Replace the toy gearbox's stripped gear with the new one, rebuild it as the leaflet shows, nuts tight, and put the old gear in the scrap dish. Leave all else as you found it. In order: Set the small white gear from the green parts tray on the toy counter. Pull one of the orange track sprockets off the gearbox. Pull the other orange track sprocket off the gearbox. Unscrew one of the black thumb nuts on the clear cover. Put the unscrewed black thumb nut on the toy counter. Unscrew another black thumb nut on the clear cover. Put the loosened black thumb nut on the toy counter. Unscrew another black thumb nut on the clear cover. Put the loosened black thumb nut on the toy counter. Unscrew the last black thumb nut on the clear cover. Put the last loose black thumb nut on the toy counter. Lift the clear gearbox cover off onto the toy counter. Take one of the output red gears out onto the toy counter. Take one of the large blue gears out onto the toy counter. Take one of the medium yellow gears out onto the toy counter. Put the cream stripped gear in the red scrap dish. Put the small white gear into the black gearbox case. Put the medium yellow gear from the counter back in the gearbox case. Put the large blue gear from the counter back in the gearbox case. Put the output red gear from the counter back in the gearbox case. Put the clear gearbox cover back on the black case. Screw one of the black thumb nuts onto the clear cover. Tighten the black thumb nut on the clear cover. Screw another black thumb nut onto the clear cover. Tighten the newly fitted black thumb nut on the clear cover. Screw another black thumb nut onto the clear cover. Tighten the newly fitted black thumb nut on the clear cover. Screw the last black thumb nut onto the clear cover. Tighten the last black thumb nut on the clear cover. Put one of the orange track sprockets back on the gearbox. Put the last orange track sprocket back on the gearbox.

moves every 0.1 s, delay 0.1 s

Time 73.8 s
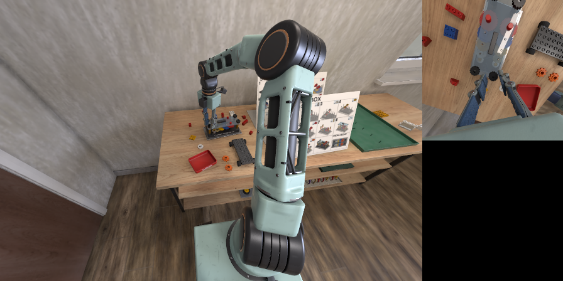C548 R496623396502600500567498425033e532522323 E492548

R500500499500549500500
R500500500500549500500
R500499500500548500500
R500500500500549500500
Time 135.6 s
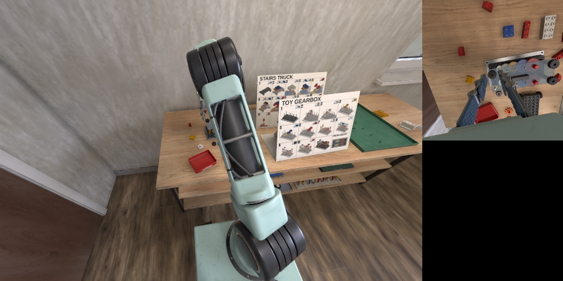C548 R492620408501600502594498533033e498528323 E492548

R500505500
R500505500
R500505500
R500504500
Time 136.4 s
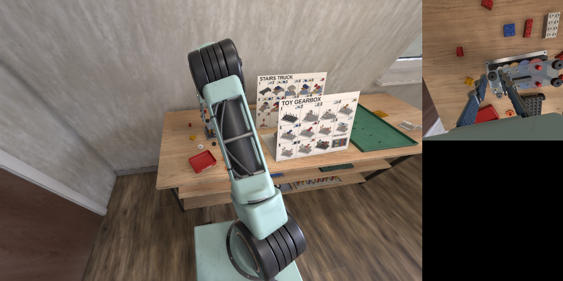C548 R492624408501600502595498533033e498528324 E492548

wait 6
R499500500
R498499501
hold
hold
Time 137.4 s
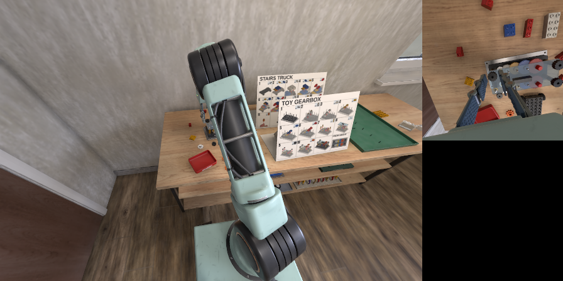C548 R492624408501600502595498533033e498529324 E492548

hold
R500500500501500500477
hold
hold
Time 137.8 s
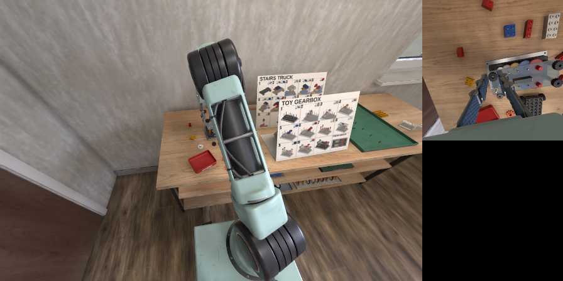C548 R492624409501600503595498533024e498528324 E492548

hold
hold
hold
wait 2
R500500499499495500500
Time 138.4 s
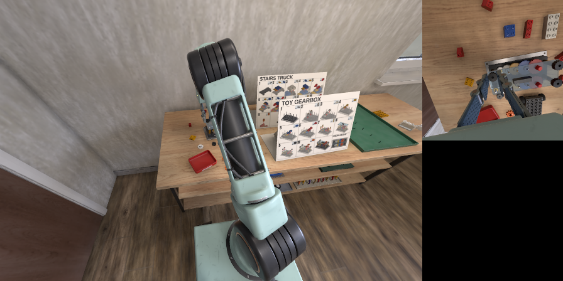C548 R492624408501600503595498533023e498528323 E492548

R499500499499488500500
R499500499500480500500
R500500499500471500500
R500500500500461500500
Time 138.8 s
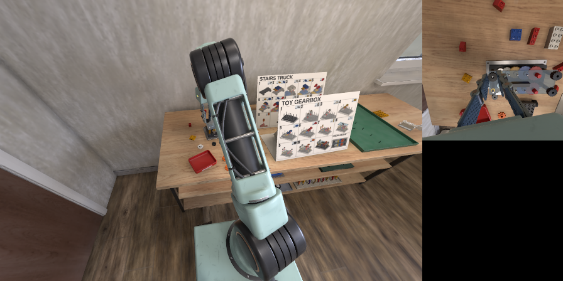C548 R491624408501600503585498553023e499528324 E492548

R500500500500455500500
R500500500500452500500
R500500500500451500500
R500500500500451500500
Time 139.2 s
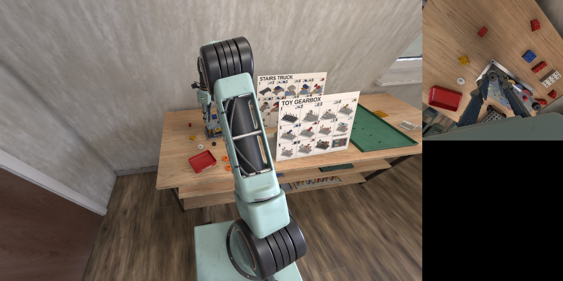C548 R491624408499600503531498595023e503527325 E492548

R500500500499452500500
R500499500499452500500
R500499501500451500500
R500499501500450500500
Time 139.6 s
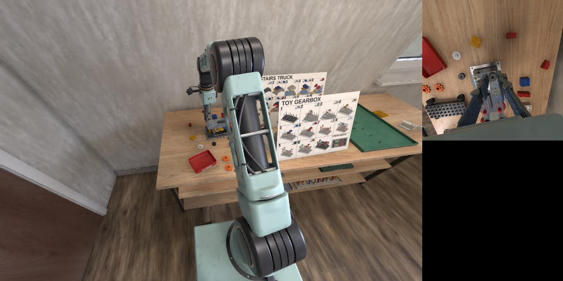C548 R490624407498600501458498591023e508527326 E492548

R500499501499452500500
R500499501499452500500
R499499501500451500500
R499499501500451500500
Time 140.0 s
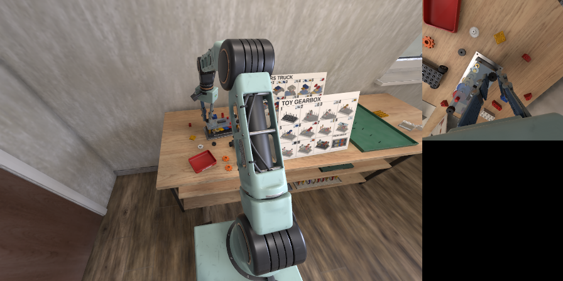C548 R490624406498600499407498538023e513527327 E492548

R499499501500451500500
R500499501500452500500e514503504
R500499501500451500500
R500499501500451501500
